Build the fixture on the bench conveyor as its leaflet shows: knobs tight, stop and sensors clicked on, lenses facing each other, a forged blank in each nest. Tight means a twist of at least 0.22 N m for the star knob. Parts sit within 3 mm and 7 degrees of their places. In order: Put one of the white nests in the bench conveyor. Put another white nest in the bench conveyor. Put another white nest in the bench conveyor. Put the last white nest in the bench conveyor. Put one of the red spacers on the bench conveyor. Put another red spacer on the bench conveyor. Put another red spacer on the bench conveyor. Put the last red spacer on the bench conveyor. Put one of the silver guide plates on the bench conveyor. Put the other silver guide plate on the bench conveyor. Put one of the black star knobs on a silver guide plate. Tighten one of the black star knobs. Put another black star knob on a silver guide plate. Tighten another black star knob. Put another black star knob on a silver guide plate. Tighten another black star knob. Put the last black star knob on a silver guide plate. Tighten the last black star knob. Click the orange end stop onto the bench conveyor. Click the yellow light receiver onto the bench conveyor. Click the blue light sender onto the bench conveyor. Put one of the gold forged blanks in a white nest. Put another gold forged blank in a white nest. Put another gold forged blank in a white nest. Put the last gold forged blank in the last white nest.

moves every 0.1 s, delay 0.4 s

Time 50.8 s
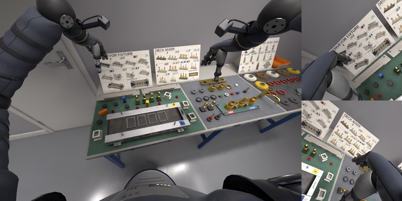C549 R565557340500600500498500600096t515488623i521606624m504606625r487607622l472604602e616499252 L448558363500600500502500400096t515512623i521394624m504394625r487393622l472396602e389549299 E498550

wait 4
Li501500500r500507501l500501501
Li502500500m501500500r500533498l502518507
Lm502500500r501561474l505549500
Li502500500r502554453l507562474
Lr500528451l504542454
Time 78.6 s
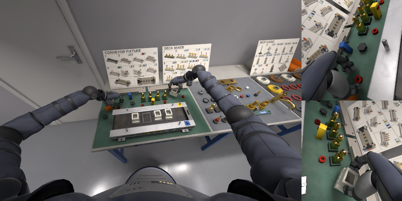C550 R543625383500600500415500553036t515520624i523571626m507572625r490540559l479540554e591585299 L441640359500600500438500421033t515477624i524430626m506430626r490460566l478461560e377581279 E500550

R466488462499518501500
R465494461500518501500
R465498461500518500500r499501499l500500499
R465499461499518500500
R465500461499518500500
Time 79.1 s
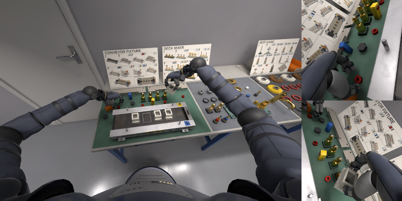C550 R530611369500600500430500571036t515520624i523571626m507571625r490541557l478541552e598586295 L441640360500600500438500421033t515477624i524430626m506430626r490460566l478461560e377581279 E500550

R464500461499518500500
R465502461499518500500
R467508463500517500500
R469515466500516500500
R476521473499512500500
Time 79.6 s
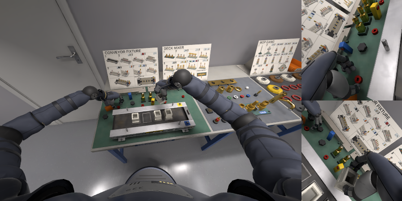C550 R508610346500600500462500592036t516520624i523571626m507571625r490542556l478542551e588593297 L441640360500600500438500421033t515477624i524430626m506430626r490460566l478461560e377581279 E500550

R484524482499508500500
R492521491500504500500
R498513497
R500506500e502499500
hold
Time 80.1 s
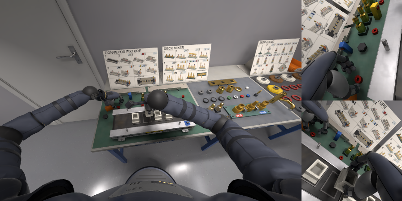C550 R494619330500600500487500599036t516520624i523571626m507571625r490542556l478542551e572602297 L441640360500600500438500421033t515477624i524430626m506430626r490460566l478461560e377581279 E500550

hold
hold
R501501500
R502503500500500501500
R501506500
